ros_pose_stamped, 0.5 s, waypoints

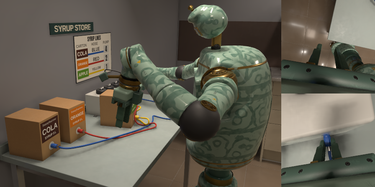R 517 -676 913, 40 -10 -91, -26 -97 0, 16. L 364 339 1134, 19 -6 -98, -26 -97 1, 35. Base. Camera 173 1131 1460, 16 -95 -28, -99 -17 1
right_pose: {position: {x: 0.5168, y: -0.6764, z: 0.9128}, orientation: {x: 0.969, y: -0.128, z: 0.209, w: 0.026}}
right_gripper: {position: 0.0161}
left_pose: {position: {x: 0.3637, y: 0.3388, z: 1.1337}, orientation: {x: 0.987, y: -0.127, z: 0.101, w: 0.019}}
left_gripper: {position: 0.0354}
base: {forward: 0.0000, left: 0.0000, turn_left: 0.000}

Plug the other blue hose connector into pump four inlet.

right_pose: {position: {x: 0.5198, y: -0.6783, z: 0.9106}, orientation: {x: 0.970, y: -0.126, z: 0.204, w: 0.024}}
right_gripper: {position: 0.0000}
left_pose: {position: {x: 0.3658, y: 0.3385, z: 1.1333}, orientation: {x: 0.987, y: -0.127, z: 0.101, w: 0.017}}
base: {forward: -0.0002, left: -0.0003, turn_left: 0.001}
